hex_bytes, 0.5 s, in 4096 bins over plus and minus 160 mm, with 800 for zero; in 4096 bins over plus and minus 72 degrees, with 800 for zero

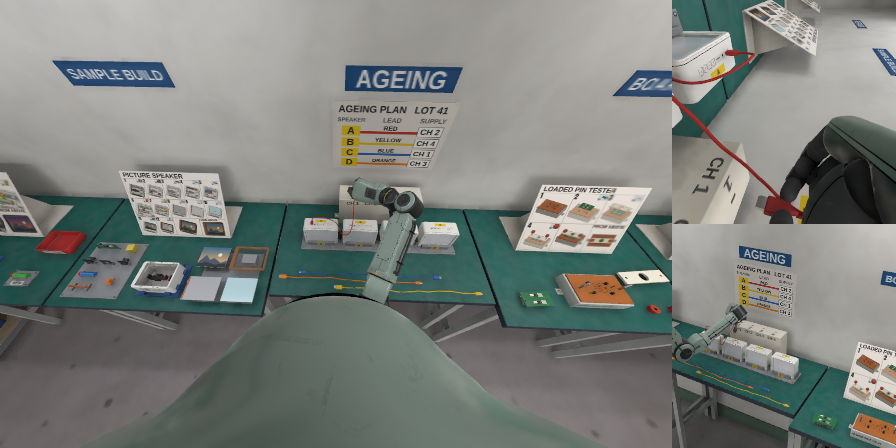R 106 648 630, 5 57 82, -98 -12 14, 3, tips 23 39 128, 24 69 131, 8 53 77, -14 51 68. Base. Camera 1676, 0 81 58, 100 0 0

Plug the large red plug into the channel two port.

771613B127677577B9FFF80681F7F58087E17EE80080D7EE8008087F0800800800
